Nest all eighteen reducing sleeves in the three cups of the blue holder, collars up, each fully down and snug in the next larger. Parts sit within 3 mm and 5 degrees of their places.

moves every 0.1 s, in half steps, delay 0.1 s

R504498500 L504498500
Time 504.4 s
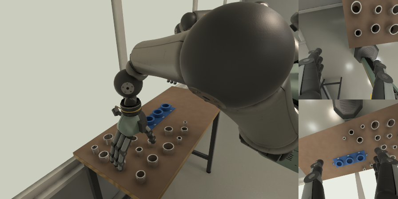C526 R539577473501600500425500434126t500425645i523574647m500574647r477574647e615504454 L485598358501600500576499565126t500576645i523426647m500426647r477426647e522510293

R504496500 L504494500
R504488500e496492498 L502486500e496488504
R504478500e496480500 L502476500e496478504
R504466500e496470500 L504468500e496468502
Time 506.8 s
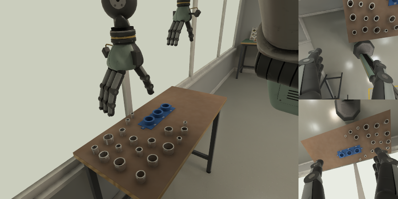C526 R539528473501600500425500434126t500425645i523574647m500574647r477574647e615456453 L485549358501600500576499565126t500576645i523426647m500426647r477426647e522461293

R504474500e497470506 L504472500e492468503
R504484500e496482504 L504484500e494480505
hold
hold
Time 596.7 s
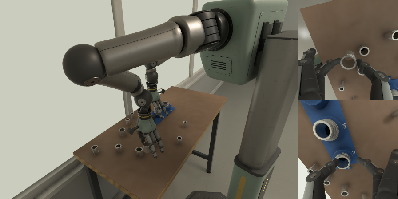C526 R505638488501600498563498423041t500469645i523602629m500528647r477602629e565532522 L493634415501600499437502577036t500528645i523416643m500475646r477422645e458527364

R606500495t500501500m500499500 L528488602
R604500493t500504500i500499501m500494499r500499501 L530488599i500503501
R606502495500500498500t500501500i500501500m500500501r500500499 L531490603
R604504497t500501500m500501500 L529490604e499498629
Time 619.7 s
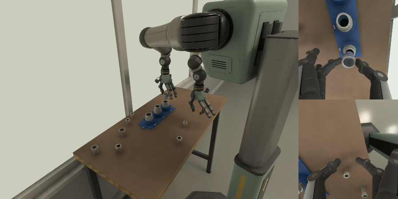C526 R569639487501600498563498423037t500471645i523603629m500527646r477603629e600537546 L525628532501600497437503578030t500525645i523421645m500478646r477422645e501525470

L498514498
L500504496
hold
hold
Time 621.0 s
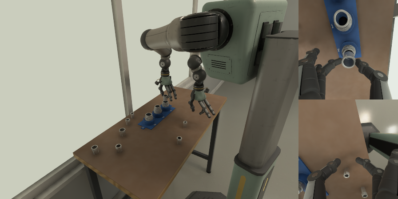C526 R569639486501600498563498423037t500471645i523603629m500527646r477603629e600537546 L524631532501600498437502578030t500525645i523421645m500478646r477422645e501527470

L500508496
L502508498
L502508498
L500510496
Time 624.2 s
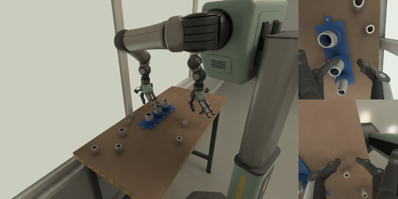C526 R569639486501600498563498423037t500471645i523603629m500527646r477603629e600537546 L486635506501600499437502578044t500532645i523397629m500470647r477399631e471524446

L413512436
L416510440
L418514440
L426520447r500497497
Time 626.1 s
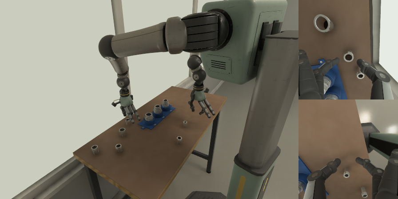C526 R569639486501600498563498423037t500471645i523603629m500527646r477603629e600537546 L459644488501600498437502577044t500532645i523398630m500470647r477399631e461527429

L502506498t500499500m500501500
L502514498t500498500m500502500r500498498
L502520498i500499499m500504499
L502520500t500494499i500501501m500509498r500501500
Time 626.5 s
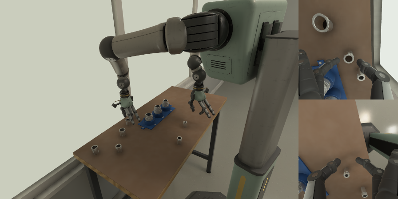C526 R569639486501600498563498423037t500471645i523603629m500527646r477603629e600537546 L459647488501600498437502577041t500530645i523399630m500472647r477400631e462529430

L502516498t500497500i500499499m500503500r500498498
L502510498t500495500m500504501
Lt500496500m500503501
L502500498t500495500m500505500
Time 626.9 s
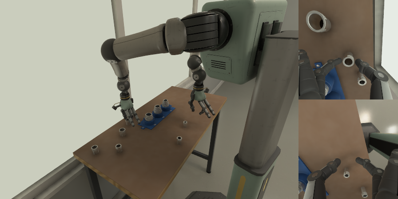C526 R569639486501600498563498423037t500471645i523603629m500527646r477603629e600537546 L459650488501600498437502577031t500526645i523399631m500477647r477401633e463531431

Lt500495500m500505500
Lt500500501m500501500
Lt500497499i500499499m500506498
Lt500493498i500502502m500512496r500501500
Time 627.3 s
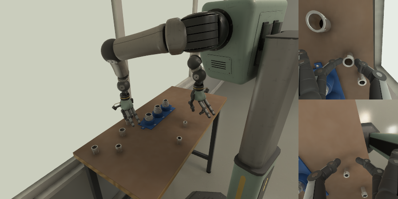C526 R569639486501600498563498423037t500471645i523603629m500527646r477603629e600537546 L459650488501600498437502577027t500524645i523399631m500479647r477401632e463531431

Lt500490496i500505504m500515494r500504503
L502496500t500491497i500507506m500514495r500506504
L502484500t500490497i500507506m500514495r500504503
L504468500i500507505r500502501
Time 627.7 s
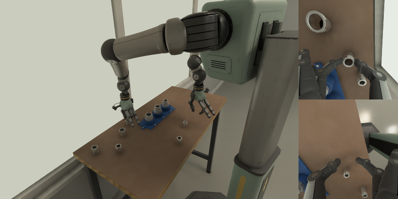C526 R569639486501600498563498423037t500471645i523603629m500527646r477603629e600537546 L459649488501600498437502577024t500523645i523406636m500481646r477410639e462530431

L510446503
L521432510r500499500e494458503
L541434528
L562450540
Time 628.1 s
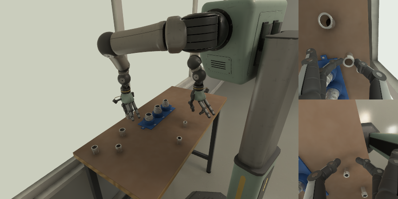C526 R569639486501600498563498423037t500471645i523603629m500527646r477603629e600537546 L463637491501600499437502577024t500523645i523414642m500481646r477412641e461523430

L582464554r500500499
L588476559i500497498r500503501
L593480561r500504502
L595480561r500507504
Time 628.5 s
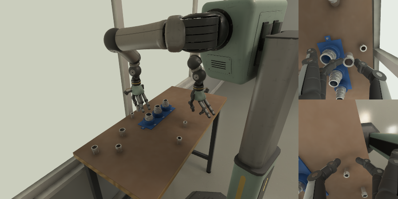C526 R569639486501600498563498423037t500471645i523603629m500527646r477603629e600537546 L482631504501600498437502577024t500523645i523414642m500481646r477414641e468522442

L592482557
L592480559e557500567
L590480559e563498566
L593480561e571498567
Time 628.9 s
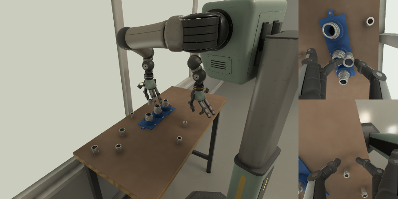C526 R569639486501600498563498423037t500471645i523603629m500527646r477603629e600537546 L502627517501600498437502577024t500523645i523414642m500481646r477420644e479522455

L593482561
L586484556
L573492545
L556502535
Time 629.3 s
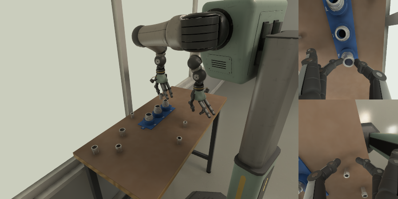C526 R569639486501600498563498423037t500471645i523603629m500527646r477603629e600537546 L520624529501600498437502577024t500523645i523414642m500481646r477420645e495522467

L532512519
L513516507502500500500
L502512498
hold
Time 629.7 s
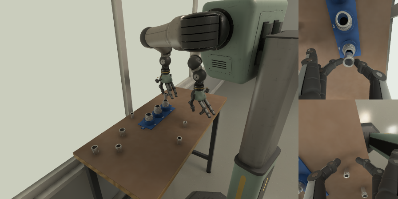C526 R569639486501600498563498423037t500471645i523603629m500527646r477603629e600537546 L525628532501600498437502577024t500523645i523414642m500481646r477420645e501525470

L500500496
hold
hold
hold
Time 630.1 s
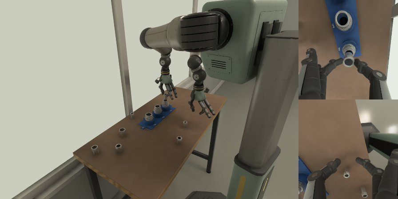C526 R569639486501600498563498423037t500471645i523603629m500527646r477603629e600537546 L525628532501600498437502577024t500523645i523413642m500481646r477420645e501525470

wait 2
L497496494
L495496494
hold
L500498496
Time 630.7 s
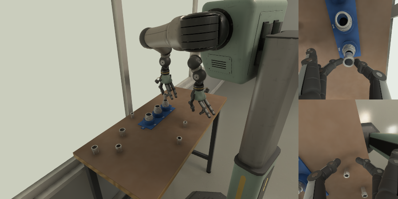C526 R569639486501600498563498423037t500471645i523603629m500527646r477603629e600537546 L524628532501600498437502577024t500523645i523413642m500481646r477420645e500525470

hold
hold
L502502498
L502504498
L502506498
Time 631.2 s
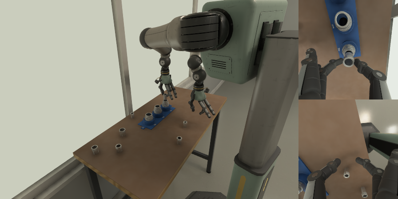C526 R569639486501600498563498423037t500471645i523603629m500527646r477603629e600537546 L524628532501600498437502577024t500523645i523413642m500481646r477420645e500525470

L502508496
L502510496
L500510496
L500514496
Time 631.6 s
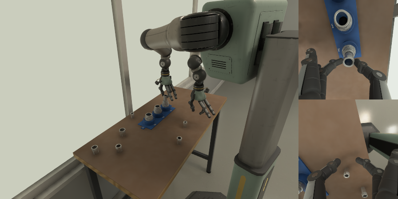C526 R569639486501600498563498423037t500471645i523603629m500527646r477603629e600537546 L524631532501600498437502577024t500523645i523413641m500481646r477420645e501527470

L500516498
L502518498
L502518496
L500516496
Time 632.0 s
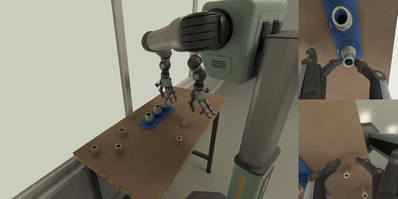C526 R569639486501600498563498423037t500471645i523603629m500527646r477603629e600537546 L525635532501600498437502577024t500523645i523413641m500481646r477420645e503530470

L500510496
L500504496
hold
hold
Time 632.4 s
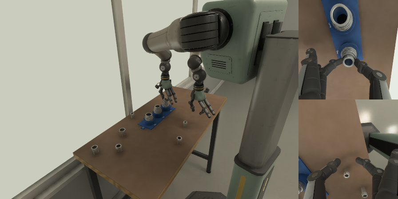C526 R569639486501600498563498423037t500471645i523603629m500527646r477603629e600537546 L525637532501600498437502577024t500523645i523413641m500481646r477420645e503531470

R493500493 Lt500492498m500511497r500501500
R482500486 L500500498t500497499i500499500m500504499
R465500475 Lt500501500m500499500r500499500
R450502465 Lr500499500
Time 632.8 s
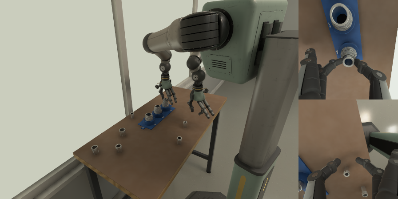C526 R565640484501600498563498423037t500471645i523603629m500527646r477603629e596538544 L525637532501600498437502577026t500523645i523413641m500479647r477420645e504531470

R439504458 Lt500501500
R435506456 L500496496t500501500m500500499
R442508462e446506463 L502486496t500503500m500498500
R457512472 L499474494t500502500m500499500
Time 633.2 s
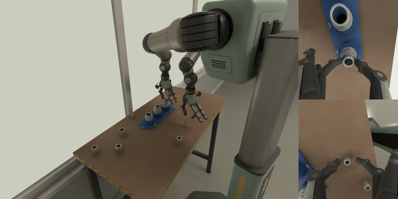C526 R552641476502600498563498423037t500471645i523603629m500527646r477603629e583540536 L524636532501600498437502577029t500525645i523413641m500478646r477420645e503530470

R476514484 L495468490t500505500i500498499m500495500r500497499
R493514491 L486468479t500507500i500492494m500492500r500489493
R500508496 L466480461t500509500i500490493m500489500r500488493
R500502498 L448494445i500491493r500484489
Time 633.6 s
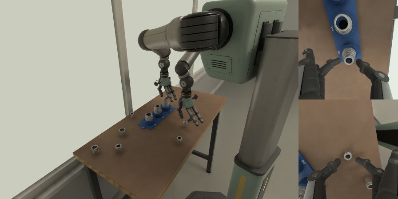C526 R549644474501600498563498423037t500471645i523603629m500527646r477603629e580542533 L521630528501600499437502577043t500531645i523408638m500471646r477411640e495526467

R500500498 L434504428r500488490
L428508423i500493494r500492493
L426510423r500496497e432492441
L428510423i500497497r500498498
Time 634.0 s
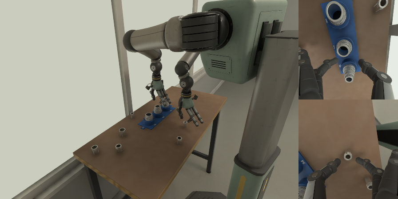C526 R548644473501600498563498423037t500471645i523603629m500527646r477603629e580542533 L505632512501600499437502577051t500535645i523400632m500466646r477402633e478525454

L430510423i500497497r500496496
L430512421r500496497
L428512423i500496496
L428510425
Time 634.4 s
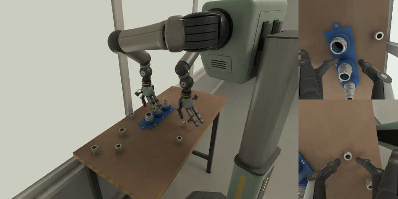C526 R549644474501600498563498423037t500471645i523603629m500527646r477603629e580542533 L489635496501600499437502577051t500535645i523400632m500466646r477398629e465524438

L430510425
L428512423e467492433
L430510425
L430508425
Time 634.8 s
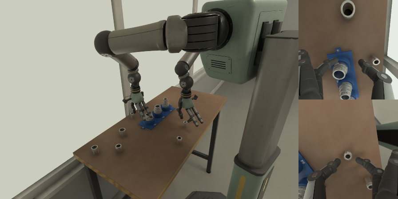C526 R548644473501600498563498423037t500471645i523603629m500527646r477603629e580542533 L472638480501600499437502577051t500535645i523400631m500466646r477397629e457522422

L432510424
L434512428
L443514437
L457514454
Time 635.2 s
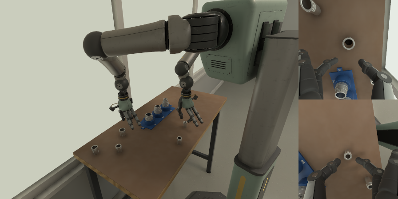C526 R548644473501600498563498423037t500471645i523603629m500527646r477603629e580542533 L458641465501600499437502577051t500535645i523400631m500466646r477397629e453522407

L473516471
L491516487
L500510496
hold
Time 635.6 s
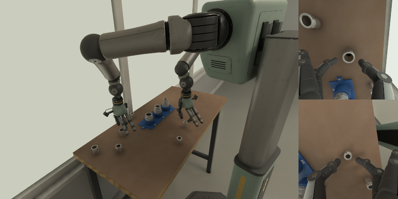C526 R548644473501600498563498423037t500471645i523603629m500527646r477603629e580542533 L454644461501600499437502577051t500535645i523400631m500466646r477397629e453524404

hold
hold
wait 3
R504500502 L506498503
R506500503
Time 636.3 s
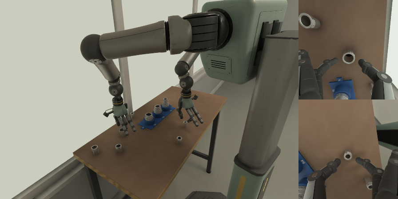C526 R548644474501600498563498423037t500471645i523603629m500527646r477603629e580542533 L454644461501600499437502577051t500535645i523400631m500466646r477397629e453524405

hold
hold
hold
L502506498t500499500i500497498m500501500
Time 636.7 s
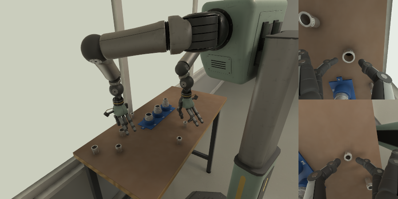C526 R549644474501600498563498423037t500471645i523603629m500527646r477603629e581542534 L454644461501600499437502577051t500535645i523400631m500466646r477397629e453524405

L502514498t500498500
L504518498m500502500
R502498500 L502520500t500495499i500501501m500508499r500503503
L504516500t500497500i500499499m500502500r500501500
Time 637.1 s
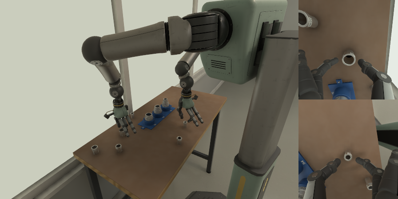C526 R549644474501600498563498423037t500471645i523603629m500527646r477603629e581542534 L454649461501600499437502577047t500533645i523398630m500469646r477398629e454526406

L504510500t500495500m500504500
L502504500m500504501r500499499
Lt500496500e501498512
Lt500496500i500498498m500504500
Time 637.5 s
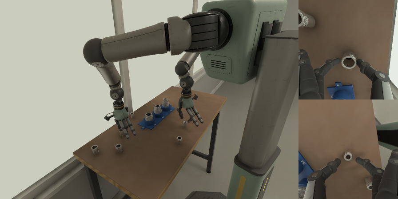C526 R549644474501600498563498423037t500471645i523603629m500527646r477603629e581542534 L454650461501600499437502577038t500529645i523400631m500474647r477400632e454527407

Lt500501500m500505500
Lt500501500m500505500
Lt500498500m500503499
Lt500493499i500499499m500507498r500501500
L502496500t500489498i500503502m500512496r500504503
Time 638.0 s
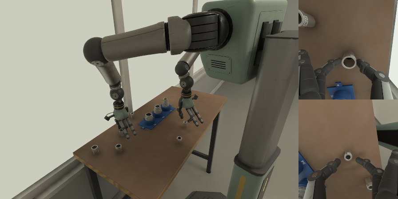C526 R549644474501600498563498423037t500471645i523603629m500527646r477603629e581542534 L454650461501600499437502577035t500529645i523400632m500477647r477399631e454527407

L502486500t500489497i500506505m500513495r500506505
L504472500t500489497i500506505m500515495r500505504
L508452503i500504503r500504503
L517438510i500504502
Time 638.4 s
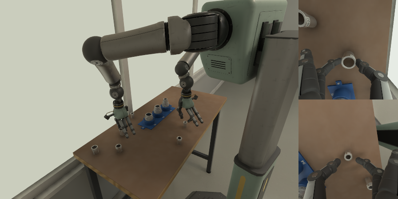C526 R549644474501600498563498423037t500471645i523603629m500527646r477603629e581542534 L454647461501600499437502577032t500527645i523407637m500477646r477407637e453524405

L537440524i500503502r500503502
L556450539i500503502
L574462551i500505503
L582470558i500504502r500501501e513492565
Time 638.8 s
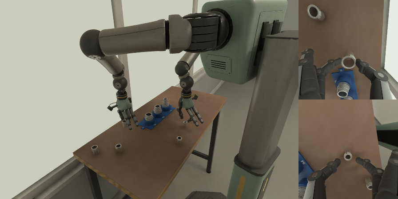C526 R549644474501600498563498423037t500471645i523603629m500527646r477603629e581542534 L463635467501600499437501577032t500527645i523411640m500477646r477411640e454519410

L584476558
L584476558i500503501
L582478556i500504502
L578482552i500505502
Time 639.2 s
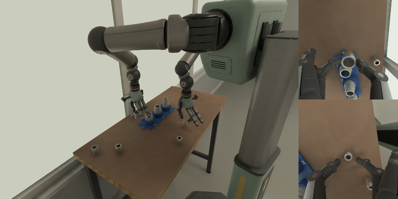C526 R549644474501600498563498423037t500471645i523603629m500527646r477603629e581542534 L481630480501600499437502577032t500527645i523416642m500477646r477412641e458519424

L565488544i500505502
L550496533
L530506519
L515510509
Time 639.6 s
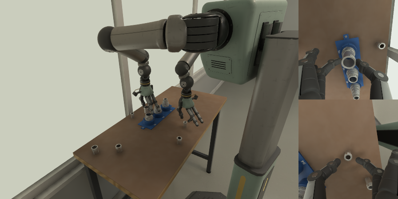C526 R549644474501600498563498423037t500471645i523603629m500527646r477603629e580542533 L493629488501600498437502577032t500527645i523421644m500477646r477413641e462520433

L506508501
hold
hold
L502498498
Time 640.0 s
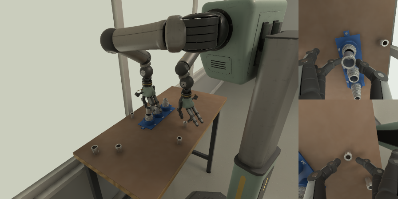C526 R549644474501600498563498423037t500471645i523603629m500527646r477603629e581542533 L494630489501600499437502577032t500527645i523421645m500477646r477413641e463521434

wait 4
L502498498
hold
hold
hold
R502500498 L502502500
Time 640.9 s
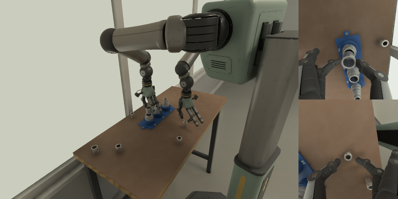C526 R549644474501600498563498423037t500471645i523603629m500527646r477603629e581542534 L494630489501600499437502577032t500527645i523421645m500477646r477413641e463521434

R502502498 L500506500
R502506498 L500506500
R502510500t500501500m500499500 L502508500
R502514500t500503499m500496499r500499501 L504510500e505504508
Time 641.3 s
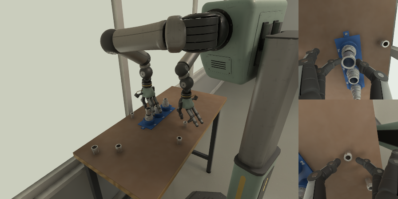C526 R549646474501600498563498423037t500472645i523603629m500527646r477603629e581543533 L494632489501600499437502577032t500527645i523421645m500477646r477413641e463523434

R502514500t500501500m500499500 L504512500e505502508
R502514498 L502514500
R502512498t500503500i500499501m500496500r500498502 L502516498
R502508500t500500501i500500499m500500501r500500499 L502516498
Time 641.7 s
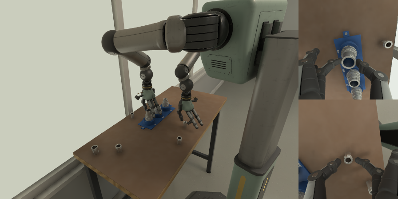C526 R549649474501600498563498423034t500473645i523603629m500525646r477602630e581545532 L494636489501600499437502577032t500527645i523421645m500477646r477413641e464524435

R502506500t500504500m500497500 L502516498
Rt500504500i500501499m500496500 L502514500
Rt500505500m500495500 L502510500
Rt500505500m500495500
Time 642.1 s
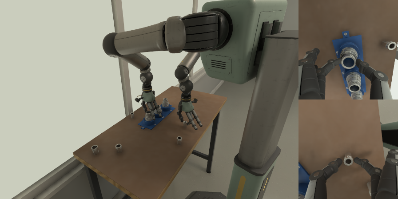C526 R549650474501600498563498423026t500477645i523600631m500520646r477599633e581545532 L494639489501600499437502577032t500526645i523421645m500477646r477413641e464526436

Rt500505500m500495500
Rt500505500i500502498m500495500r500504496
Rt500501500m500499500
R502496500t500503499i500501499m500493498r500503497 L502500500t500492498m500511497
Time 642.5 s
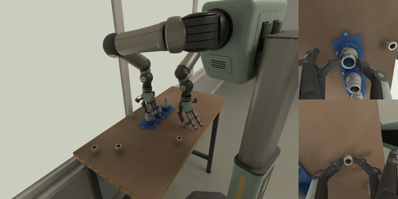C526 R549650474501600498563498423021t500480645i523601631m500518647r477598633e581545532 L494640489501600499437502577032t500526645i523421645m500477646r477413641e464526436

R502486500t500507497i500498502m500488495r500501500 Lt500497499m500504499
R502472500t500509496i500495504m500485493r500497502 L504500498t500501500m500499500r500499500
R498450504i500493506m500486494r500495504
R495432515t500510497i500493505m500485495r500494505 L502500498t500501500
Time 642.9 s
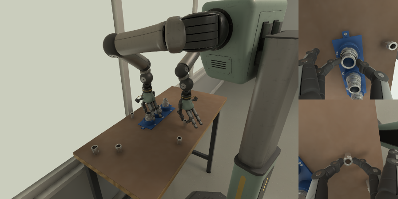C526 R548644474501600498563498423018t500481644i523596635m500516646r477596635e581542534 L494640489501600499437502577035t500528645i523421645m500475647r477413641e464526436

R486432538i500493505m500486495r500493505 Lt500501500m500499500
R474442561i500494504r500495503e511430529 L502496500t500503500m500497500r500501501
R466456580i500494504r500497502e511422527 L502484500t500507500i500492496m500492500r500496497
R461468588r500496502e519440524 L502472498i500487493m500494500r500491493
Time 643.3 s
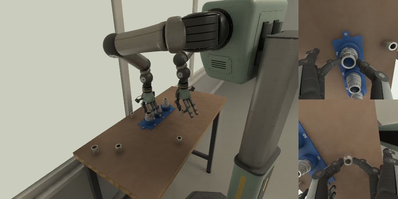C526 R543632486501600498563498423018t500481645i523588640m500517646r477589640e583528539 L494639489501600499437502577041t500531645i523420644m500472647r477411640e464526435

R457472595i500497502r500495503 L493466491t500503500i500486492r500490493
R459474595 L480468480i500487491
R459474595r500496502 L458480458i500489492r500494495
R459474593 L438494440i500491494r500494494
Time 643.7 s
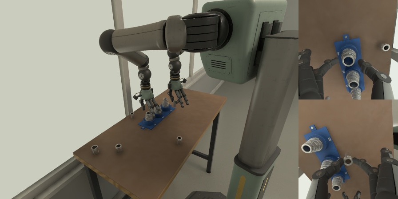C526 R534626507502600498563497423018t500481645i523586642m500517646r477584643e588520544 L489633485501600499437502577048t500534645i523404634m500468647r477403634e460522429

R457472593 L424504427i500494496
R461476586r500497501 L420508422r500496496e474492422
R469484571 L420508422i500499499e481492428
R478494557r500497501 L422508425r500499500e485494427
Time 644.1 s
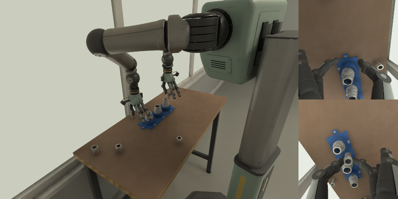C526 R525622526502600498563497423018t500481645i523585642m500517646r477580644e588516544 L471635469501600499437502577048t500534645i523398630m500468647r477398629e454520411

R488504535 L422510424e489494429
R498512516 L420510424
R500508504 L420506424e495506434
L422508422e499514432
